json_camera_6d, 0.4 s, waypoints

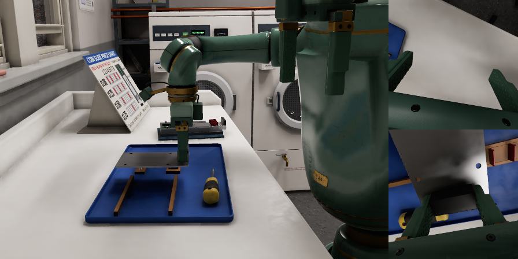R -24 52 916, 2 97 25, 1 -25 97, 55. L 151 -67 530, 1 97 25, 25 24 -94, 110. Base. Camera 355, -2 -97 -25
{"right": {"position": [-0.024, 0.052, 0.916], "rotation": [-1.000, 0.011, 0.018, 0.015, -0.247, 0.969], "gripper": 0.055}, "left": {"position": [0.151, -0.067, 0.530], "rotation": [0.969, -0.075, 0.237, 0.248, 0.239, -0.939], "gripper": 0.110}, "base": [0.000, 0.000, 0.000]}

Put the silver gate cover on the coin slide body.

{"right": {"position": [-0.004, 0.012, 1.065], "rotation": [-0.999, 0.025, -0.026, -0.031, -0.245, 0.969], "gripper": 0.045}, "left": {"position": [0.151, -0.067, 0.531], "rotation": [0.969, -0.074, 0.237, 0.248, 0.238, -0.939], "gripper": 0.110}, "base": [0.000, 0.000, 0.000]}
